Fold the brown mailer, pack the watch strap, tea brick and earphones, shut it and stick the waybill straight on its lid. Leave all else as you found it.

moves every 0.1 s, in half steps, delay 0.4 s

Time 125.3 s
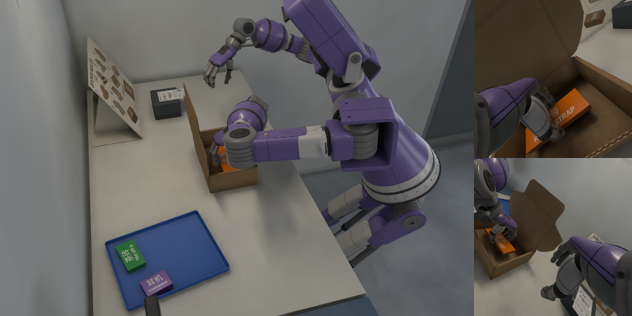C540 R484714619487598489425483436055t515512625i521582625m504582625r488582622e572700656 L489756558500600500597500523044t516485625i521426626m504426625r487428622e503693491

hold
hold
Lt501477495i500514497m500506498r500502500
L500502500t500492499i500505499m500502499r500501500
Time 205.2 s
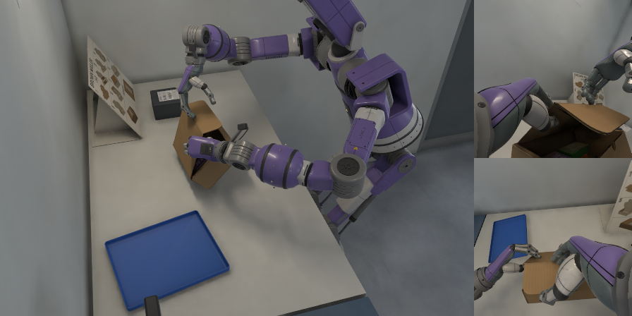C540 R472697550553569450419559496067t515505624i521588625m504588625r487597621e502688630 L467718532475555580596526513001t511465624i520449624m503448623r488448621e571698469

R500488500r500496500 Lr501504498
R500482500r501496500 Lt508466483i503517491m501509495r501505498
R500476500 Lt509462480i502520490m501510495r501506497
R500482500r500498500 Lt510459477i502522488m501511494
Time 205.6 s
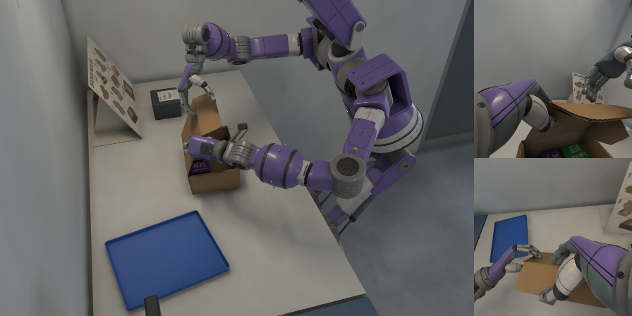C540 R472695550553568450420559496067t515505624i521588625m504588625r487593622e502687630 L467717532475555580596525513002t510465624i517449624m503447624r487446621e571699469

Lt508465482i500518491m501509495
Lt506470486i499514493m502507496r501504498
Lt507468485i499515493m502508496r501505498
Lt507464482i498518491m501509495
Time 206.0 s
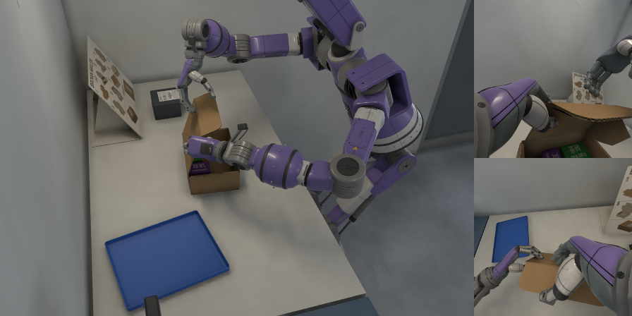C540 R472691550553568450419559496067t515505624i521588625m504588625r488589622e502685629 L467718532475555580596525513001t511464624i521449624m503447624r488446621e571699469

Lt506470486i497514493m500507496r500504498
R504500502502500503500t500503500i500497500m500497500r500497500
R523498508506500515500t500505500i500495500m500495500r500495500
R542494515509498528500t500505500i500495500m500495500r500495500e499492540 Lt508466484i503517492m501509496r501505498
